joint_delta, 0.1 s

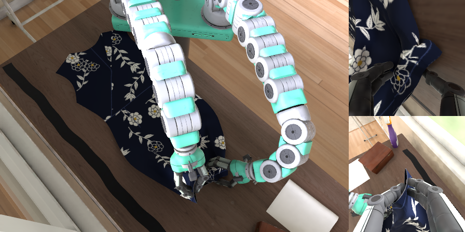R joints -22 23 0 1 0 24 92, 897 142 1032, 52 22 -82, 36 -93 -2, 0, tips 0 -10 146, 12 7 147, -12 5 146. L joints 15 27 4 5 41 33 -147, 785 229 802, -3 -73 -68, 55 56 -62, 57, tips 0 37 145, 12 -36 147, -12 -37 147. Camera 1065 94 1878, -42 -3 -91, -11 99 2

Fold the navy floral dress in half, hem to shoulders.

Rt500527484i500478489m500482491 L500502500497501501502491t500495500i500505500m500504500
